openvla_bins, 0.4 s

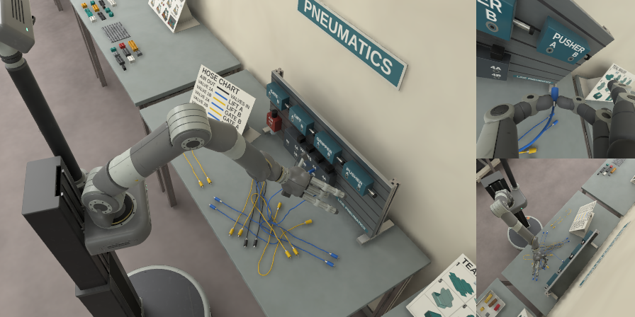R 307 121 1521, 84 34 42, 32 30 -90, 6, tips 0 -17 159, 30 102 173, 0 12 161, -30 102 173. Base. Camera 1515, -2 -64 -76

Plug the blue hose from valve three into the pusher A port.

161 104 141 122 119 129 0 128 130 127 128 125 129 128 126 126 128 127 129 128 128 128
